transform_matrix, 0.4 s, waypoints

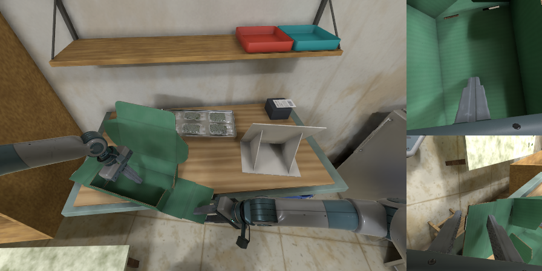R 389 3 839, 22 67 -71, 22 67 71, 50. L 532 278 850, 3 -33 -95, -95 29 -12, 0. Base. Head 0 46. Camera 132 0 1540, 69 0 -72, 0 -100 0
right matrix: -0.951 0.219 0.217 0.389 0.308 0.671 0.675 0.003 0.003 0.708 -0.706 0.839; gripper: 0.050
left matrix: -0.311 -0.950 0.026 0.532 -0.901 0.286 -0.325 0.278 0.302 -0.125 -0.945 0.850; gripper: 0.000
base: 0.000 0.000 0.000
head: -0.002 0.802

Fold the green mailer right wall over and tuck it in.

right matrix: -0.951 0.221 0.217 0.392 0.310 0.672 0.672 0.010 0.003 0.707 -0.708 0.833
left matrix: -0.313 -0.950 0.021 0.530 -0.898 0.288 -0.332 0.276 0.309 -0.123 -0.943 0.838
